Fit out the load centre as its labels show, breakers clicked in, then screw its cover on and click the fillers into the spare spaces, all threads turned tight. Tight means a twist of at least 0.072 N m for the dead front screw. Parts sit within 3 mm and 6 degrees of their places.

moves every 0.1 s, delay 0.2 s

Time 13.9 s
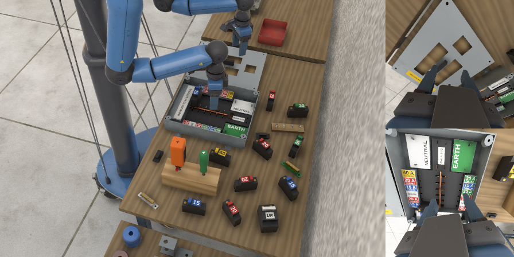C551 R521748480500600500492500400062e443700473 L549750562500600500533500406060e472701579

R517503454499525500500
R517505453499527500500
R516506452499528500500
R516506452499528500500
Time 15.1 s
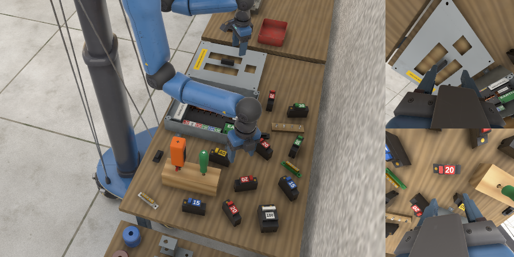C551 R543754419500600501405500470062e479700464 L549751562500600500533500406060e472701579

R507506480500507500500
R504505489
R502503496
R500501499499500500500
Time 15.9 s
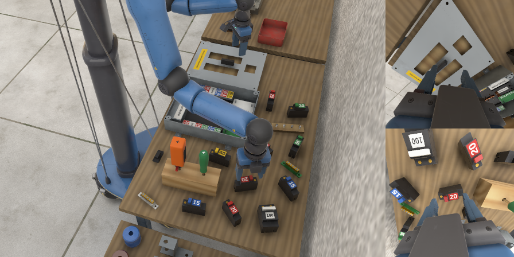C551 R547757407500600500401500487062e485698458 L549751562500600500533500406060e472701579

R497512500500497499500
R497517500
R499518500
R500515500
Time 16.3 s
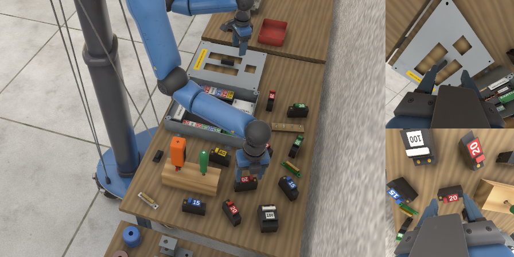C551 R546761407500600500401500484062e484698458 L549751562500600500533500406060e472701579

R500511500500500500460
R500506500500500500460
R500502500500500500460
hold
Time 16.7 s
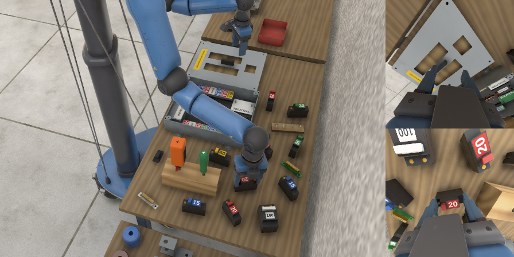C551 R546767407500600500401500484062e485698458 L549751562500600500533500406060e472701579

R500500500500500500460
R500500500500500500490
R500500500500500500490
R500500500500500500490
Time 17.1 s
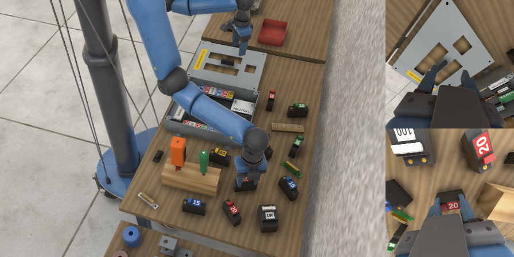C551 R546767407500600500401500484043e485698457 L549751562500600500533500406060e472701579

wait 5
R499491501500499500500
R499481502500497500500
R498472505500495500500
R496465511500492500500
R492462523500489500500
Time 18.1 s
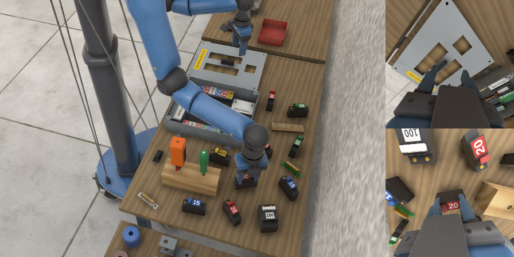C551 R546760408500600500402500480043e484699459 L549751562500600500533500406060e472701579

R488465534500487500500
R485473542500486500500
R484481547500485500500
R483488550500485500500
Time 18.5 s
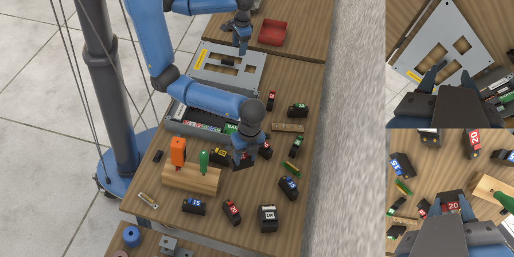C551 R541745422501600500408501462043e476701467 L549751562500600500533500406060e472701579

R482493551501484501500
R481497552501484501500
R482499552501484500500
R482500552501483500500
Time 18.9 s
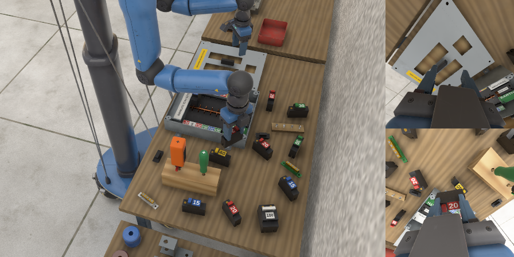C551 R533741444500600499419500441043e462702476 L549751562500600500533500406060e472701579

R482500551500483500500
R482500552500484500500
R482500552501485500500
R482501552501485500500
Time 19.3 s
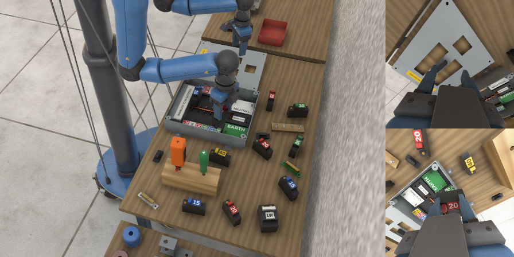C551 R525741467500600499437499422043e447701476 L549751562500600500533500406060e472701579

R482502552501485500500
R482502551501485500500
R483503549501487500500
R485504543501489501500
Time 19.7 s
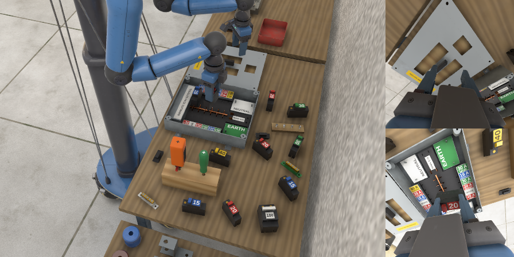C551 R516741489501600499456499410043e441699467 L549751562500600500533500406060e472701579

R488505535501491501500
R492506524501494500500
R495507515501497500500
hold
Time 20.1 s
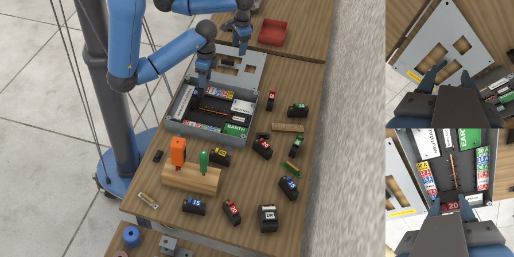C551 R511744504501600499469500405043e445699462 L549751562500600500533500406060e472701579

R499501502
hold
hold
hold
R501503500
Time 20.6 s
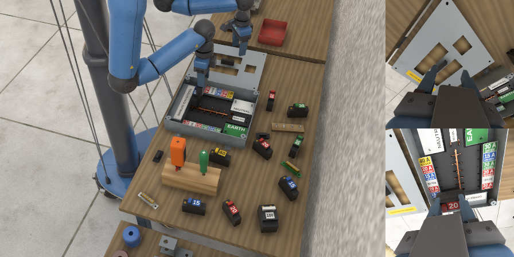C551 R510745506500600500470500405043e445699461 L549751562500600500533500406060e472701579

R502508500
R502516500
R501524501500499500500
R500528501
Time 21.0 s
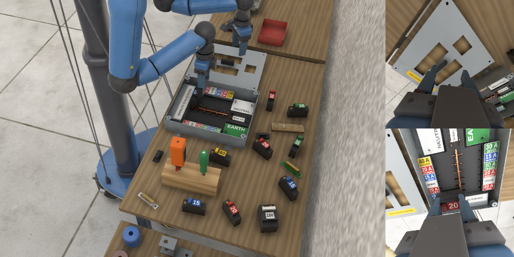C551 R511749506500600500470500405043e445699461 L549751562500600500533500406060e472701579

R500527501
R499520500
R499513500
R499506498
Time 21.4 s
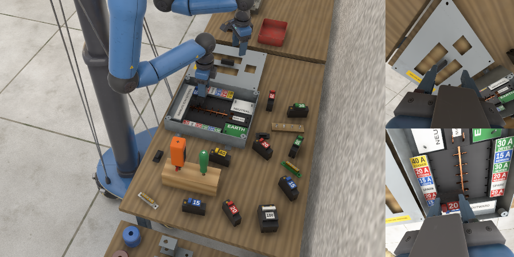C551 R511760507500600500471500404043e445699461 L549751562500600500533500406060e472701579

R498502497
R498502496
hold
R500501501
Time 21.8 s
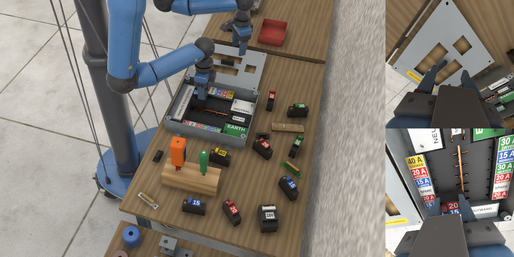C551 R511762506501600501471501404043e444699461 L549751562500600500533500406060e472701579

R500502504
R500504502
R499507500
R499509500
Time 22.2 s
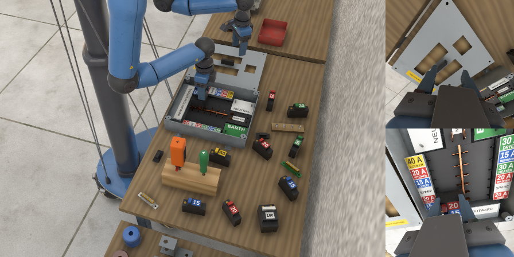C551 R511763506500600499471500404043e445699461 L549751561500600500533500406060e472701579

R499513500
R499513500
R499512500
R499506500
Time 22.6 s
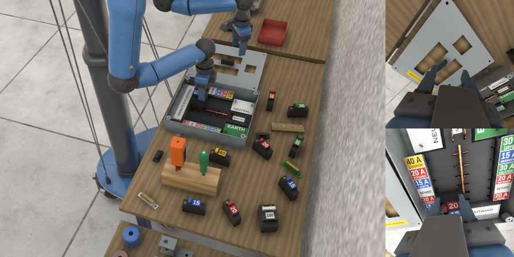C551 R511764506500600500471500404043e446699462 L549750562500600500533500406060e472701579

R498500500
R498498500
hold
hold
